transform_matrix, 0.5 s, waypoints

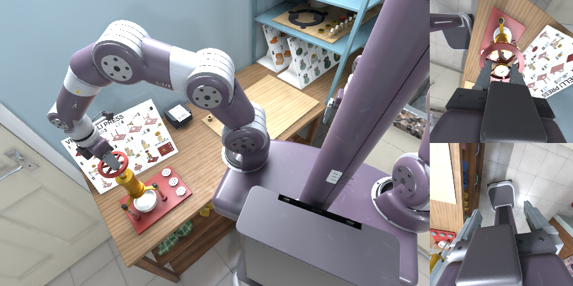R 370 -50 311, 0 0 -100, 0 -100 0, 94. L -92 601 362, 1 -1 -100, 18 98 -1, 41. Base. Camera -276 54 948, 50 35 -79, 43 -90 -12
right matrix: 1.000 0.000 -0.001 0.370 0.000 -1.000 -0.002 -0.050 -0.001 0.002 -1.000 0.311; gripper: 0.094
left matrix: -0.983 0.184 0.012 -0.092 0.184 0.983 -0.008 0.601 -0.013 -0.005 -1.000 0.362; gripper: 0.041
base: 0.000 0.000 0.000

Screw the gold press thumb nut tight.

left matrix: -0.661 -0.750 0.013 -0.093 -0.750 0.661 -0.004 0.601 -0.005 -0.012 -1.000 0.362
